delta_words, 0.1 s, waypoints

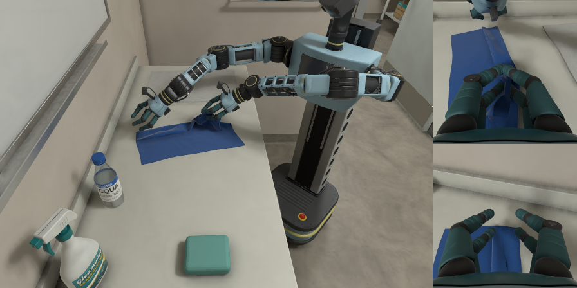R -301 681 903, -77 59 -24, -29 0 96, 33, tips 19 -25 131, 19 25 131, -19 25 131, -19 -25 131. L -33 677 960, -83 56 2, 2 0 100, 0, tips 19 2 131, 19 -8 132, -19 -8 133, -19 6 132. Camera 1657, 0 66 75, 100 -1 0

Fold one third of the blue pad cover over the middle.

R right 0 open 1i500500500m500499500r500500499 L right 9 up 10 away 35 tipaway 0 open 1t500476485i500537474m500537474r500464474
